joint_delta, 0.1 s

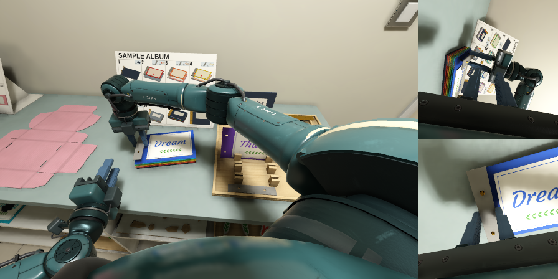R joints 79 13 -80 54 -103 90 -110, 590 -97 56, 0 -1 -100, -49 -87 1, 27. L joints 67 35 -108 122 146 65 -162, 471 5 116, 88 -47 -9, 12 2 99, 26. Torso joints 355. Base. Head -36 44. Camera 96 -48 486, 58 -42 -70, -59 -81 0

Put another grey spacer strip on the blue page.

R491498496494496489498514 B500500500
